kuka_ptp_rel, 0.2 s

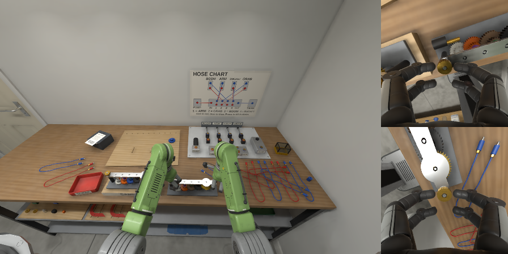R joints -10 -7 50 76 105 165 132, 481 -130 84, 0 0 -100, 95 -31 0, 30, tips 19 -23 131, 18 23 131, -18 23 130, -18 -23 130. L joints -10 -26 86 48 129 136 -149, 466 128 83, 0 0 -100, -31 -95 0, 30, tips 19 23 130, 18 -24 131, -18 -23 130, -18 23 131. Torso joints 762. Base. Camera 118 3 760, 77 3 -63, 3 -100 0

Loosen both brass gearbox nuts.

R: PTP_REL {A1 -0.24, A2 -0.84, A3 0.78, A4 -0.01, A5 0.34, A6 -0.39, A7 8.64}
L: PTP_REL {A1 0.39, A2 0.47, A3 -0.71, A4 0.58, A5 -0.54, A6 0.79, A7 -8.58}
L: GRIP(30.6)
